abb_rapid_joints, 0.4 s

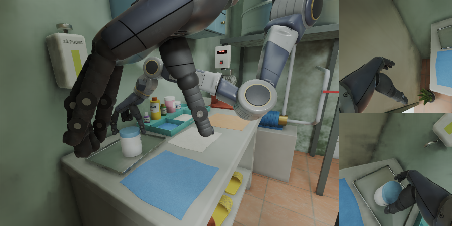R joints -28 42 52 79 -23 -70 -17, 611 -243 92, 0 0 -100, 99 -16 0, 89, tips 15 -5 125, 24 99 126, 6 98 125, -10 40 66, -21 39 59. L joints 41 68 -69 110 42 -95 53, 501 143 244, 0 0 -100, -100 0 0, 96, tips 15 12 123, 21 -106 124, 4 -106 125, -13 -107 122, -28 -104 102. Torso joints 566. Base. Camera 488 307 312, -4 -96 -29, -100 6 -5
T_ROB_R: MoveAbsJ [-27.9,42.0,52.1,79.2,-22.8,-69.8,-16.6], vmax, fine, tool0;
T_ROB_R: g_MoveTo 88.5;
T_ROB_R: Set_thumb [14.7,-5.0,124.7];
T_ROB_R: Set_index [23.6,98.7,125.7];
T_ROB_R: Set_middle [6.1,98.4,125.4];
T_ROB_R: Set_ring [-9.9,40.4,66.1];
T_ROB_R: Set_little [-21.4,38.7,59.2];
T_ROB_L: MoveAbsJ [40.5,67.7,-69.2,110.3,42.2,-95.5,52.9], vmax, fine, tool0;
T_ROB_L: g_MoveTo 96.0;
T_ROB_L: Set_thumb [15.1,12.0,123.1];
T_ROB_L: Set_index [21.1,-105.7,124.2];
T_ROB_L: Set_middle [4.0,-106.2,125.3];
T_ROB_L: Set_ring [-12.5,-106.9,121.5];
T_ROB_L: Set_little [-28.1,-104.4,102.2];
Set_torso [565.8];
Set_base [0.0,0.0,0.0];

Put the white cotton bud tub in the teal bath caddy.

T_ROB_R: MoveAbsJ [-27.9,42.0,52.1,79.3,-22.8,-69.8,-16.6], vmax, fine, tool0;
T_ROB_R: g_MoveTo 61.9;
T_ROB_R: Set_thumb [14.8,8.7,124.9];
T_ROB_R: Set_index [23.5,84.2,125.8];
T_ROB_R: Set_middle [6.0,81.9,125.4];
T_ROB_R: Set_ring [-9.9,40.5,65.9];
T_ROB_R: Set_little [-21.2,38.7,59.3];
Set_base [0.1,0.1,0.0];
